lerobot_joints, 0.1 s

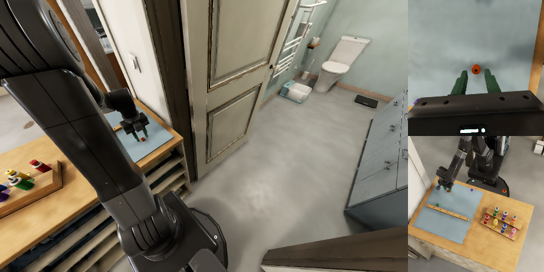R joints 15 28 99 0 53 -12, 448 -168 39, 0 0 -100, -5 -100 0, 35. Torso joints 396. Base. Head -45 48. Camera -113 -56 576, 47 -47 -74, -71 -71 0
{"j1.pos": 14.5, "j2.pos": 28.2, "j3.pos": 98.8, "j4.pos": 0.0, "j5.pos": 52.9, "j6.pos": -11.8, "grip.pos": 32, "t1.pos": 396.1, "forward.pos": 0.0, "left.pos": 0.0, "turn_left.pos": 0.0, "pan.pos": -45.1, "tilt.pos": 48.1}

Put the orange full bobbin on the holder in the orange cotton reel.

{"j1.pos": 14.5, "j2.pos": 28.7, "j3.pos": 98.8, "j4.pos": 0.0, "j5.pos": 52.3, "j6.pos": -11.8, "grip.pos": 32, "t1.pos": 396.1, "forward.pos": 0.0, "left.pos": 0.0, "turn_left.pos": 0.0, "pan.pos": -45.1, "tilt.pos": 48.1}
